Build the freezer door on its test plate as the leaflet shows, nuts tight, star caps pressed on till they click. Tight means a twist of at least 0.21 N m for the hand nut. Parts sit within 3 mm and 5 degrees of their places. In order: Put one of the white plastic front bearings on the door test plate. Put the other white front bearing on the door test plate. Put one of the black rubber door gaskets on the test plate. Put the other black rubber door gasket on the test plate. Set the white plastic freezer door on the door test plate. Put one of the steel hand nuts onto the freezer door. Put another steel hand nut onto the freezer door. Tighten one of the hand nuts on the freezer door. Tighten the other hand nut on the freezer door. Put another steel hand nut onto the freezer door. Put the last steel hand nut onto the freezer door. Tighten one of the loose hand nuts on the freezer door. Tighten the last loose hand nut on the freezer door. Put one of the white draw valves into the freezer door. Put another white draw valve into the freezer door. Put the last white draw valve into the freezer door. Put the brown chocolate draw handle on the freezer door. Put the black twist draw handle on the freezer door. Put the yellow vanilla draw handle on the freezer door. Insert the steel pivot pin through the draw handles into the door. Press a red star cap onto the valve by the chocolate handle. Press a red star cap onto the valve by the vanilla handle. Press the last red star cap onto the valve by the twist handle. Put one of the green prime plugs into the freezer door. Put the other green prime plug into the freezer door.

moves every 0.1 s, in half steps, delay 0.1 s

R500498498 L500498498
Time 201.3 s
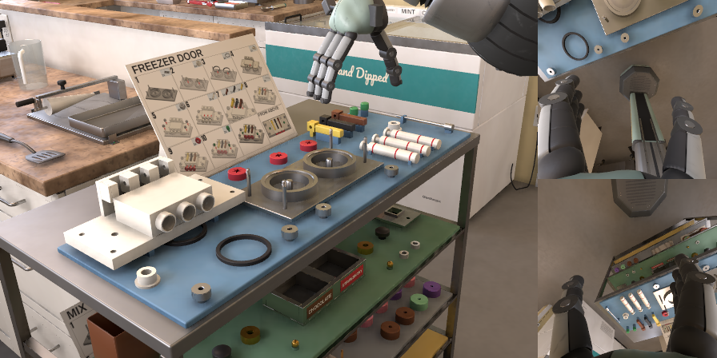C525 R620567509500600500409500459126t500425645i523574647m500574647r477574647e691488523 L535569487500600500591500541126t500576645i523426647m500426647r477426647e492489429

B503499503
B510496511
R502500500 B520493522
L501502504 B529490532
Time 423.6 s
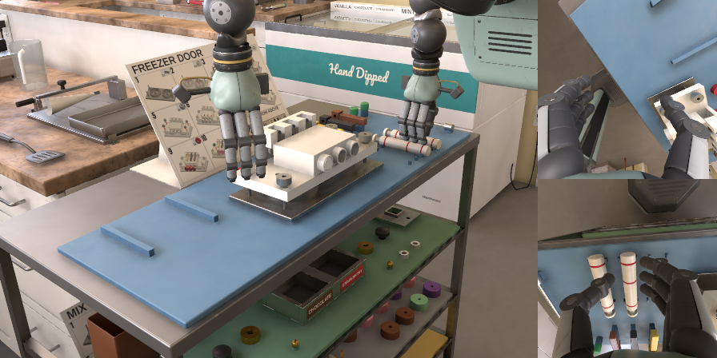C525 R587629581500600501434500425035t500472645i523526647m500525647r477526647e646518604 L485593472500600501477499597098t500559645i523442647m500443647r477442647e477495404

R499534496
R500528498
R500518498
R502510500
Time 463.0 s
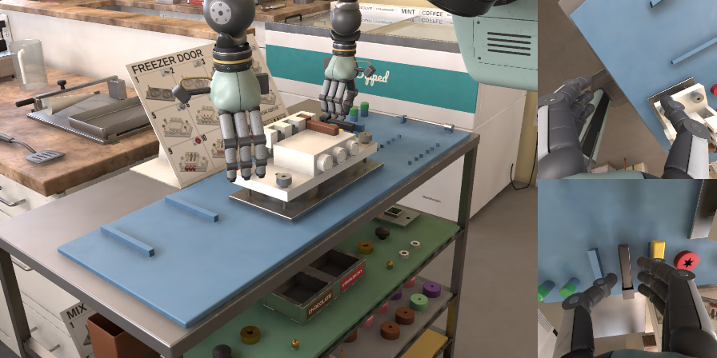C525 R544626619495600495434493425029t500476645i523522647m500522647r477522647e609518600 L485593472500600501477499597098t500559645i523442647m500443647r477442647e477495404

R500526500
R502518500
R502510498
R502504498
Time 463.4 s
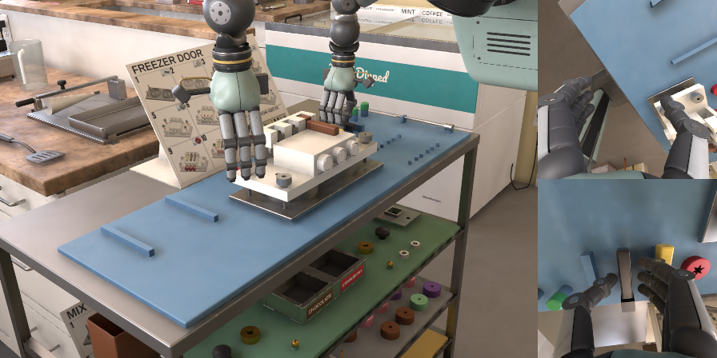C525 R543631619495600495434493425029t500476645i523522647m500522647r477522647e608520600 L485593472500600501477499597098t500559645i523442647m500443647r477442647e477495404

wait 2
Rt500502500i500498500m500498500r500498500
Rt500505500i500495500m500495500r500495500
Rt500505500r500495500
Rt500505500i500495500m500495500r500495500
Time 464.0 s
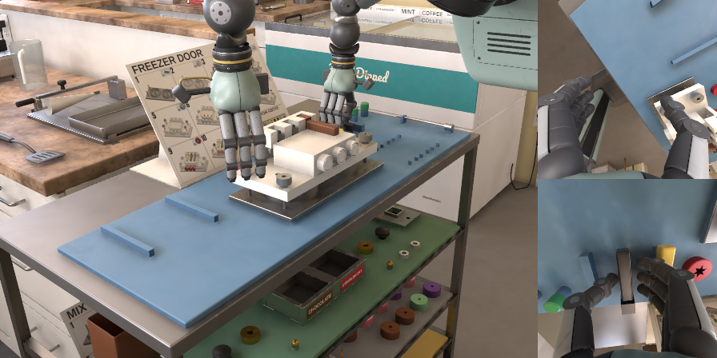C525 R543632619495600495434493425024t500478645i523520647m500520647r477520647e608521600 L485593472500600501477499597098t500559645i523442647m500443647r477442647e477495404

Rt500505500i500495500m500495500r500495500
Rt500502500i500499500m500499500r500499500
Rt500506498i500497499m500497499r500497499
Rt500510496i500495498m500495498r500495498
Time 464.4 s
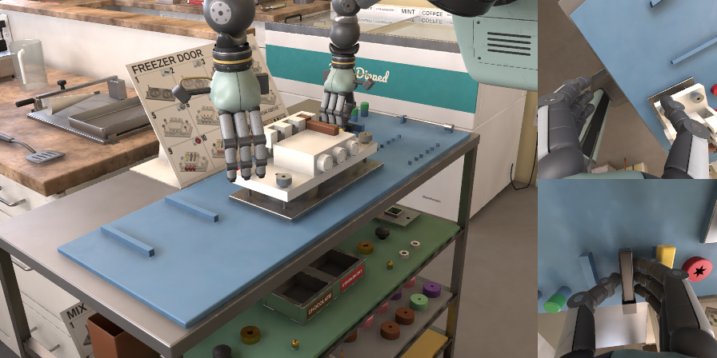C525 R543632619495600495434493425016t500482645i523516647m500516647r477516647e608521600 L485593472500600501477499597098t500559645i523442647m500443647r477442647e477495404

Rt500512495i500494498m500494498r500494498
Rr500494498
Rt500511496i500493498m500493498r500493498
hold
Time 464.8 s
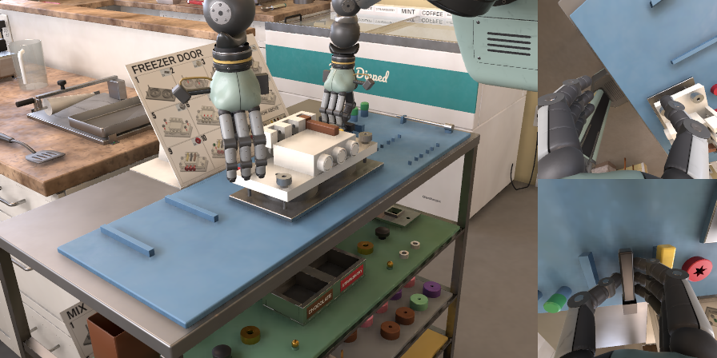C525 R543632619495600495434493425014t500484644i523515646m500515646r477515646e608521600 L485593472500600501477499597098t500559645i523442647m500443647r477442647e477495404

Rm500494498
R500494498
R500476498e494482499
R500452498
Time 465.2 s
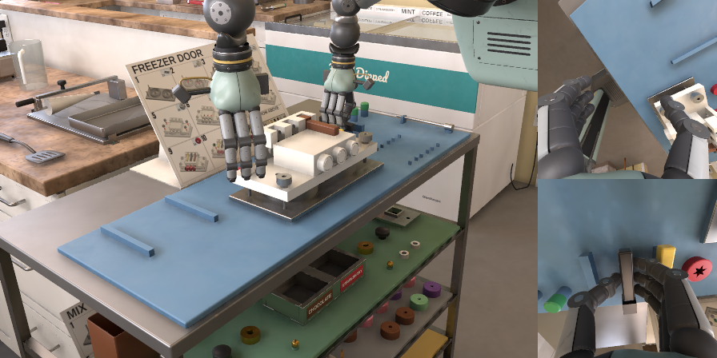C525 R543631619495600495434493425013t500484644i523515646m500515646r477514646e608519600 L485593472500600501477499597098t500559645i523442647m500443647r477442647e477495404

R502426498
R504406499
R502388498
R496384491
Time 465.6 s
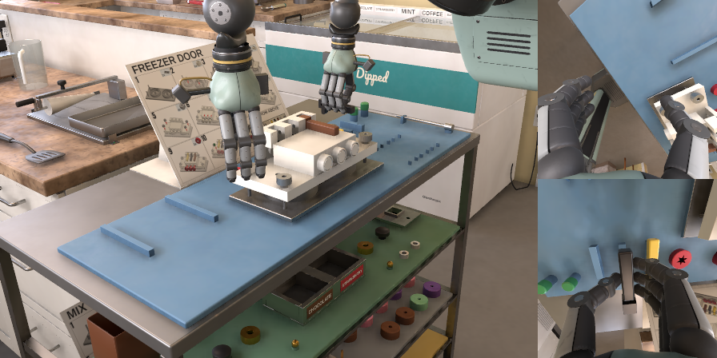C525 R543613619495600495435493425013t500484644i523515646m500515646r477514646e613508601 L485593472500600501477499597098t500559645i523442647m500443647r477442647e477495404

R486400460e496444491
R474424424
R467458400
R464484387
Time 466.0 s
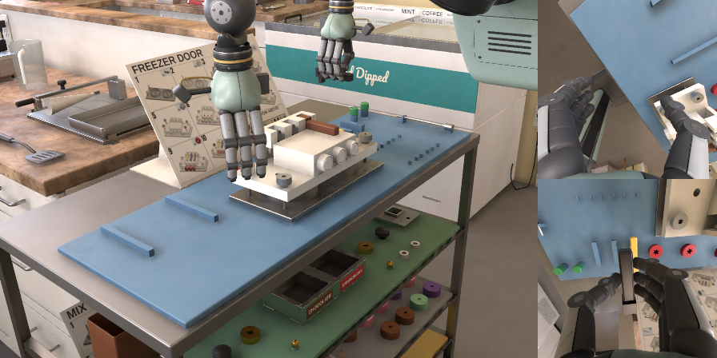C525 R540595610495600495435493425013t500484644i523515646m500515646r477514646e613499600 L485593472500600501477499597098t500559645i523442647m500443647r477442647e477495404

R463498385498500500500
R464500389e451502483
R463498383e442500477
R461496381e437500471
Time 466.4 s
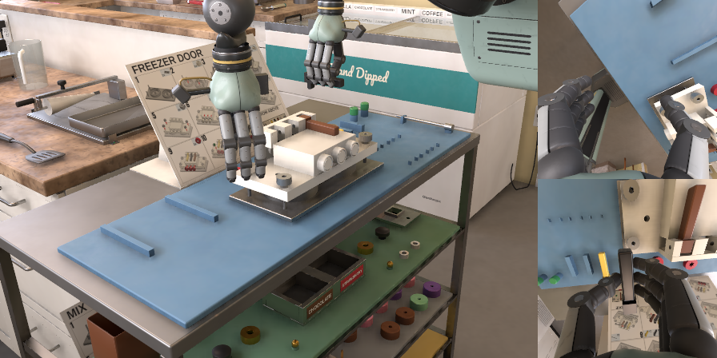C525 R530593583495600495434493425013t500484644i523515646m500515646r477514646e602499596 L484593472500600501477499597098t500559645i523442647m500443647r477442647e477495404

R464496379e432502466
R466494379e433500462
R470496397
R476502417e445498461
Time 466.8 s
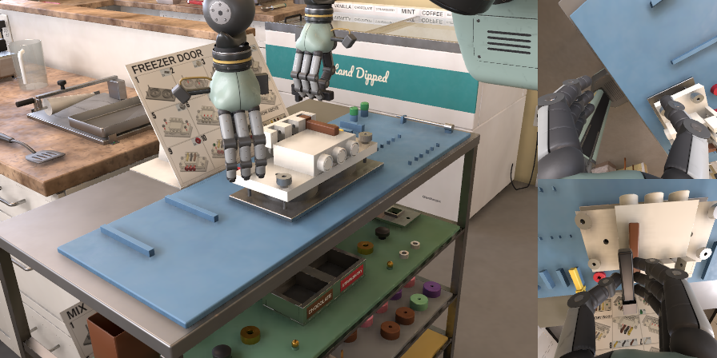C525 R521593556495600495434493425013t500484644i523515646m500515646r477514646e588499588 L484593472500600501477499597098t500559645i523442647m500443647r477442647e477495404

R485510447e462490469
R492516472e476496480
R499516487
R503514497
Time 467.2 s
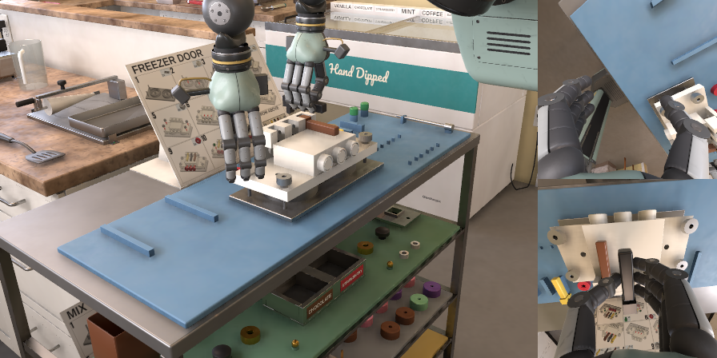C525 R518595546495600495434493425013t500484644i523515646m500515646r477514646e582498583 L484593472500600501477499597098t500559645i523442647m500443647r477442647e477495404

R504508501
hold
hold
hold
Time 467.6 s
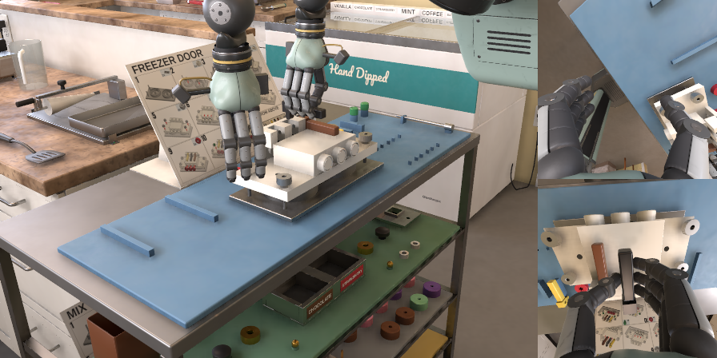C525 R518597546495600494434493425013t500484644i523515646m500515646r477514646e581499584 L484593472500600501477499597098t500559645i523442647m500443647r477442647e477495404

R504506501498500498500
R506516501497500497500
R506518501
R504516501
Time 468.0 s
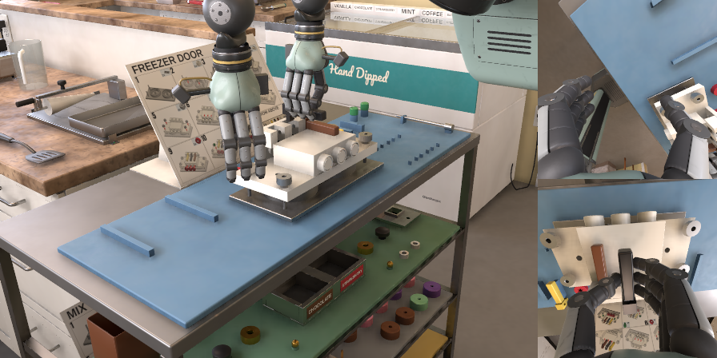C525 R518600546497600493434493425013t500484644i523515646m500515646r477514646e581501584 L484593472500600501477499597098t500559645i523442647m500443647r477442647e477495404

R502512498
R503508497
hold
hold
